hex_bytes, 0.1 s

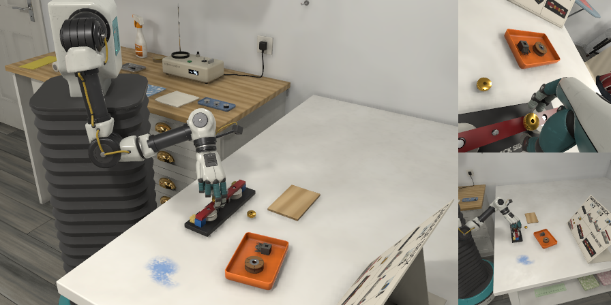R -32 766 1155, 0 100 0, 27 0 -96, 41, tips 14 20 124, 24 74 125, 7 77 126, -10 41 65, -21 39 59. Base. Camera 825, 0 47 88, 100 -1 0

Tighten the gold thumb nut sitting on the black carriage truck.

8008008008017FB67A967800800800800800800800800800800800800800800800800800800
